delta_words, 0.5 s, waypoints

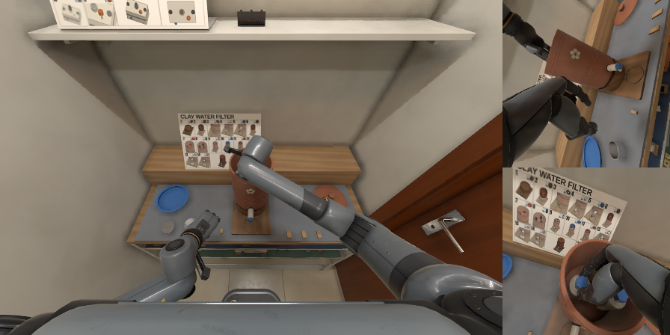R -38 540 443, -31 95 -10, 17 16 97, 10, tips 15 26 123, 25 60 126, 6 44 66, -13 41 58. L -164 623 238, -30 89 34, -58 11 -81, 20, tips 17 -21 124, 26 -72 125, 6 -44 74, -13 -40 66. Base. Head 0 50. Camera 875, 0 77 64, 100 0 0

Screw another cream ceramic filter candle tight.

R right 1 down 2 near 4 tipnear 1 cw 20 close 10t505516496i498480492m500501498r500501498 L right 0 open 1t500501500i500499500m500500500r500499499 B500500500 E501500
